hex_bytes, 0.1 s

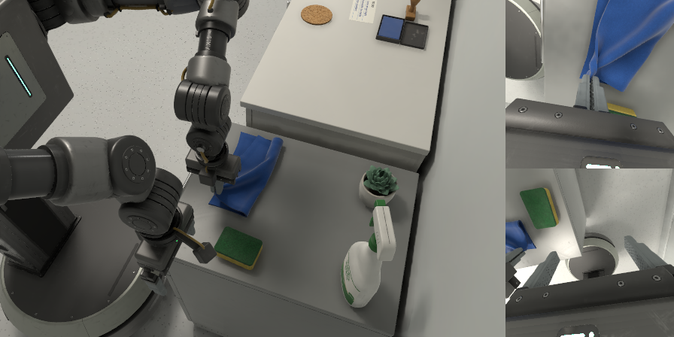R -141 707 287, 0 100 0, -34 0 -94, 110. L -86 829 511, 0 100 0, 95 0 -32, 3. Camera 886, 0 83 56, 100 0 0

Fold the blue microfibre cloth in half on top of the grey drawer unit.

8008008008008008000007F17F4868800800800F6D
